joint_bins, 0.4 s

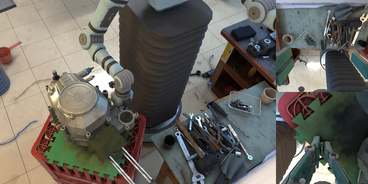R joints -15 30 109 23 -92 2, 241 -352 766, 2 -9 -100, 14 -99 9, 9. L joints 69 0 46 0 -115 0, 552 212 1028, 0 0 -100, 0 -100 0, 120. Torso joints 397. Camera 731 -604 1740, -46 32 -83, 51 86 5

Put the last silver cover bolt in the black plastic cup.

128 129 130 129 126 129 16 128 128 128 128 128 128 255 128
